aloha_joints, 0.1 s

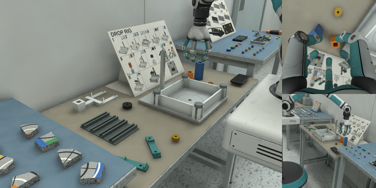R joints 42 45 77 0 59 -101, 538 -430 128, 0 0 -100, 51 86 0, 60, tips 0 -38 147, 36 -12 147, 22 31 147, -23 31 147, -36 -12 147. Torso joints 625. Base. Camera 36 642 471, 56 -71 -42, -79 -62 0
[0.734, 0.778, 1.336, 0.004, 1.028, -1.768, 0.38, 0.000, -0.038, 0.147, 0.036, -0.012, 0.147, 0.022, 0.031, 0.147, -0.023, 0.031, 0.147, -0.036, -0.012, 0.147, 0.625, 0.000, 0.000, 0.000]

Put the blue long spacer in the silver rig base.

[0.769, 0.847, 1.225, 0.002, 1.066, -1.796, 0.38, 0.000, -0.038, 0.146, 0.036, -0.011, 0.147, 0.023, 0.031, 0.147, -0.022, 0.031, 0.147, -0.036, -0.011, 0.147, 0.626, 0.000, 0.000, 0.000]
